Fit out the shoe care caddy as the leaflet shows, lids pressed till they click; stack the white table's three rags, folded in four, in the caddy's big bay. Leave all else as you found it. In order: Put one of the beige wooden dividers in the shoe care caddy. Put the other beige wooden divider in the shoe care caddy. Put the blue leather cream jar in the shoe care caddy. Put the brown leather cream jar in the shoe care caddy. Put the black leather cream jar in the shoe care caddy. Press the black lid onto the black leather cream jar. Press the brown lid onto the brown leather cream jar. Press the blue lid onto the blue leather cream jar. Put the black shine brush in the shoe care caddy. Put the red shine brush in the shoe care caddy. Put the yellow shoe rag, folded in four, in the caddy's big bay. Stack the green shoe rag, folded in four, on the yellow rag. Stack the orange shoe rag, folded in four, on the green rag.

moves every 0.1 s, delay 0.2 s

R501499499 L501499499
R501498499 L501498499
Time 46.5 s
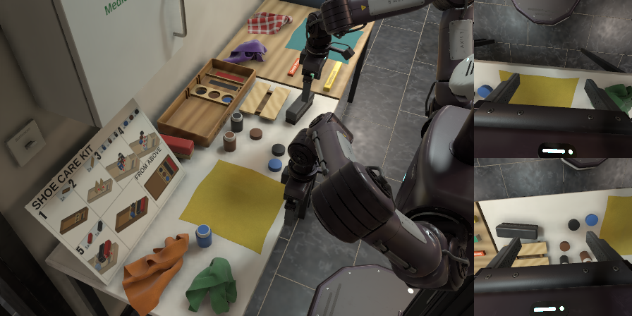C548 R558700499500600500459500409110e634618493 L540721407500600500459500409110e543620336

R501494499e497495500 L500495499e499496501
R501490499e497490500 L500490499e499490501
R500485499e497485500 L501485499e499485502
R501481499e497482500 L501481499e499482501
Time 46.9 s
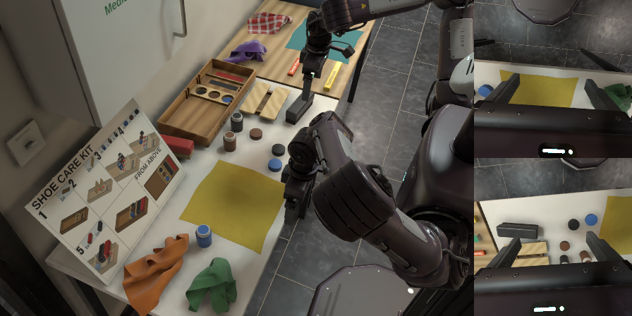C548 R558698500500600500459500409110e634617493 L540720407500600500459500409110e543620336

R501477498e497480499 L501477499e500480500
R501473498e498478497 L501474499e502479499
R501476499e497479498 L500476499e501480500
R501480499e497481500 L500480499e499481501
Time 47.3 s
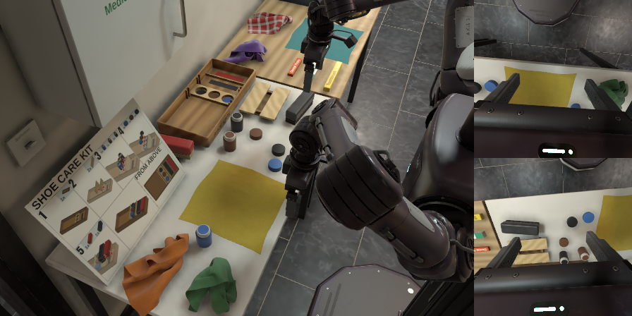C548 R558689499500600500459500409110e634610493 L540710407500600500459500409110e544612336

R500481499e497481500 L501481499e499481502
R500481499e497481500 L501482499e498481502
R501480499e497480500 L501481499e499481501
R501480499e497481500 L501481499e499481501
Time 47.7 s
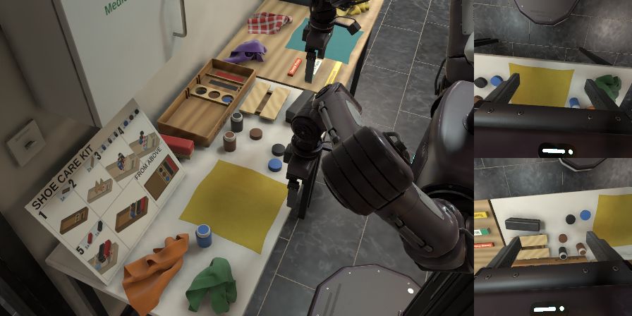C548 R558680499500600500459500409110e634600492 L540701407500600500459500409110e544603335

R501479499e497481500 L501479499e499481501
R501480499e497481500 L501480499e499481501
R501481499e497481500 L501481499e499481502
R501480499e497480500 L501480499e499481501
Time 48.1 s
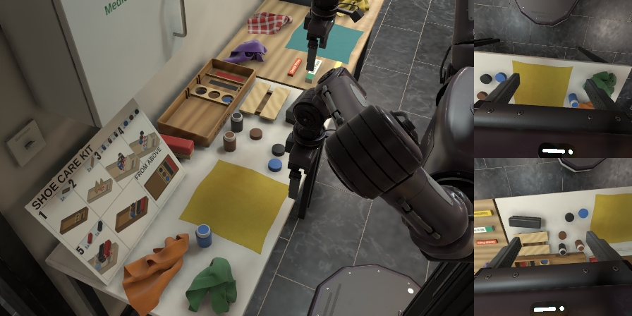C548 R558671500500600500459500409110e634592492 L540692407500600500459500409110e544594335

R501478499e497480499 L500479499e499480501
R501479499e497480500 L500480499e499481501
R501480498e497481500 L501480498e499481501
R501480498e497481500 L501480499e499481501
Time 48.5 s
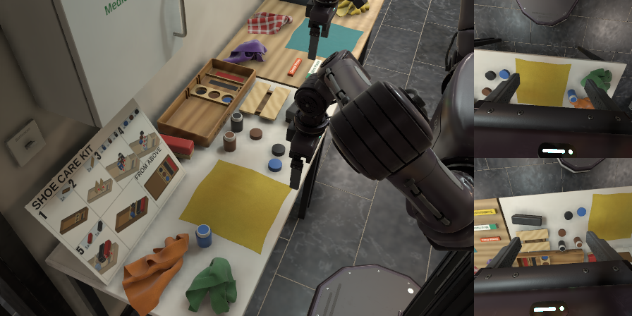C548 R558662500500600500459500409110e634583492 L540683407500600500459500409110e544585335

R501480499e497480500 L501480499e499481502
R500479499e497480500 L501480499e499480502
R501479499e497480500 L501480499e499480502
R501480499e497480500 L501480499e499480501
